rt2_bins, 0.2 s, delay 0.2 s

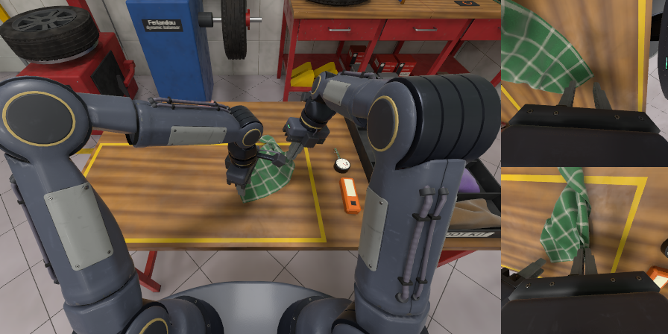R 505 -123 88, -5 27 -96, 17 -95 -28, 3. L 411 18 61, 0 0 -100, -93 35 0, 33. Base. Head 0 52. Camera 48 0 617, 61 0 -79, 0 -100 0

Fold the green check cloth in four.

0 128 128 128 128 128 128 246 128 128 127 128 128 128 179 128 128 128 128 128
